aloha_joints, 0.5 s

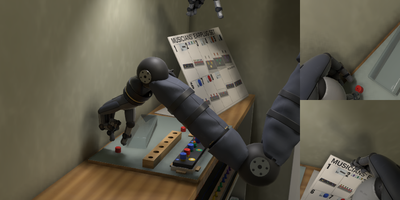R joints 106 9 -75 86 -112 99 -107, 550 47 344, 0 0 -100, 100 0 0, 96, tips 15 -12 123, 21 106 124, 4 106 125, -13 107 122, -28 104 102. L joints 12 26 26 108 -151 89 171, 503 460 48, 4 1 -100, -99 -12 -4, 11, tips 15 -29 124, 15 -66 125, 7 -43 74, -10 -40 66, -21 -39 59. Torso joints 665. Camera -274 1198 446, 65 -71 -27, -74 -68 3
[0.208, 0.450, 0.447, 1.877, -2.637, 1.555, 2.992, 0.11, 0.015, -0.029, 0.124, 0.015, -0.066, 0.125, 0.007, -0.043, 0.074, -0.010, -0.040, 0.066, -0.021, -0.039, 0.059, 1.852, 0.156, -1.317, 1.505, -1.948, 1.729, -1.869, 1.00, 0.015, -0.012, 0.123, 0.021, 0.106, 0.124, 0.004, 0.106, 0.125, -0.013, 0.107, 0.122, -0.028, 0.104, 0.102, 0.665]

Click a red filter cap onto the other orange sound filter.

[0.201, 0.446, 0.448, 1.872, -2.639, 1.540, 2.986, 0.11, 0.015, -0.030, 0.124, 0.015, -0.066, 0.125, 0.007, -0.043, 0.074, -0.010, -0.040, 0.066, -0.021, -0.039, 0.059, 1.852, 0.156, -1.317, 1.505, -1.947, 1.730, -1.869, 1.00, 0.015, -0.012, 0.123, 0.021, 0.106, 0.124, 0.004, 0.106, 0.125, -0.013, 0.107, 0.122, -0.028, 0.104, 0.102, 0.665]
